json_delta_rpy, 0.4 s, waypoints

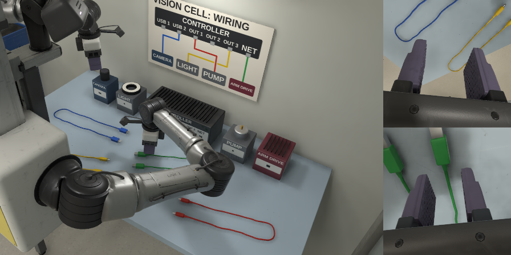R 473 -58 47, -3 5 -100, 82 57 0, 33. L 466 184 308, 5 -4 -100, -63 -78 0, 46. Base. Camera -266 -672 968, 65 39 -65, 57 -82 8

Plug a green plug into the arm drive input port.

{"right": {"position": {"x": -9.2, "y": 12.2, "z": -33.2}, "rotation": {"roll": 0.0, "pitch": 0.0, "yaw": -0.4}, "grip": 0.27}, "left": {"position": {"x": 0.1, "y": -0.1, "z": 0.0}}, "base": {"forward": 0.0, "left": 0.1, "turn_left": 0.0}}
